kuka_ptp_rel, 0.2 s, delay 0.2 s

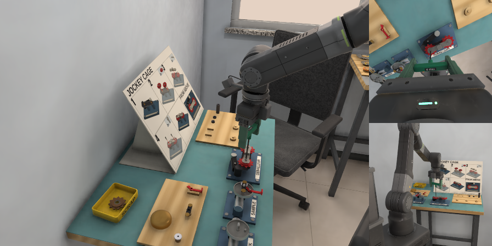R joints -20 30 93 0 57 -167, 499 90 139, -1 0 -100, 12 -99 0, 75. Torso joints 424. Base. Camera 152 750 635, 57 -63 -53, -74 -68 1

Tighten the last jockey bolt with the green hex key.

PTP_REL {A1 0.08, A2 0.21, A3 0.05, A4 0.00, A5 -0.25, A6 -0.08}
GRIP(65.0)
